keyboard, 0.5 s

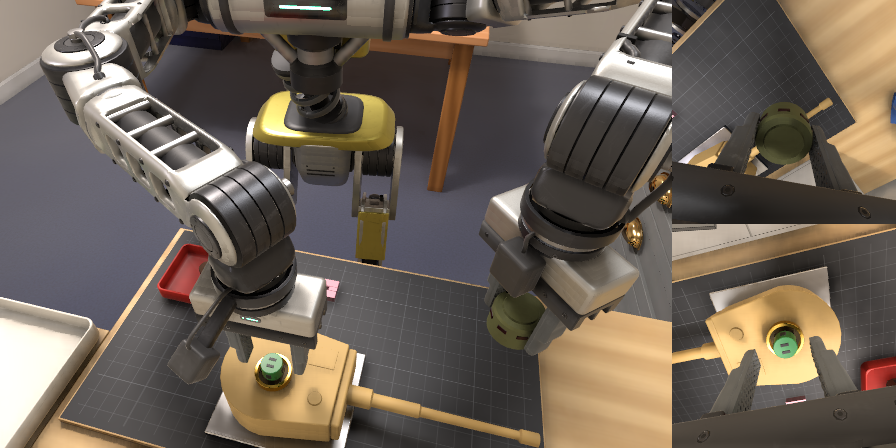R -68 438 234, 0 100 0, -97 0 23, 50. L 173 374 239, 1 100 0, 43 0 -90, 48. Base. Camera 555, 0 72 70, 100 0 0

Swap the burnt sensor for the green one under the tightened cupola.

R> a25 r44 w44 L> x10
